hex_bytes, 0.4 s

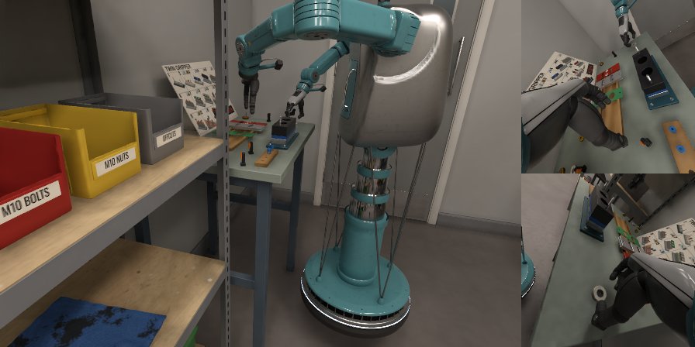R 167 336 1512, 0 100 0, -75 0 -66, 31, tips 16 15 108, 16 78 110, 6 43 75. L -27 206 1100, 0 100 0, 14 0 -99, 70, tips 15 -4 124, 21 -89 125, 4 -89 125. Base. Camera 1210, 1 37 93, 100 -3 0

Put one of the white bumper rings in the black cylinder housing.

7EC8078A980380381AB838068297E97F98137F87FF7FC7F1800800800800800800444800800800800800800800800800800800800
